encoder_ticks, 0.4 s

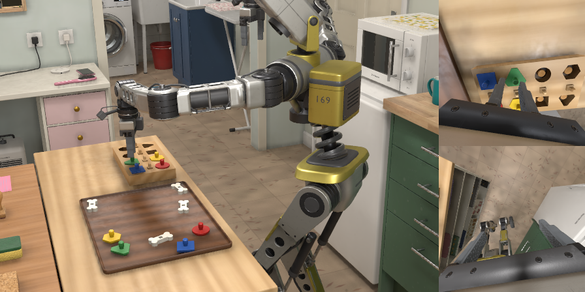R joints 125 57 -90 100 116 -115 49, 378 -278 346, 0 0 -100, 0 -100 0, 110. L joints 88 54 -94 86 -91 84 65, 497 314 79, 0 0 -100, 54 -84 0, 29. Torso joints 370. Base. Camera -745 1698 800, 51 -78 -36, -84 -54 -3
3475,2697,1021,3191,3367,743,2607,110,3049,2657,981,3022,1013,3009,2786,29,370,0,0,2048

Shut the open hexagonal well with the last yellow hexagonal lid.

3475,2697,1021,3191,3367,743,2607,110,3049,2846,990,3133,990,3003,2710,29,370,0,0,2048
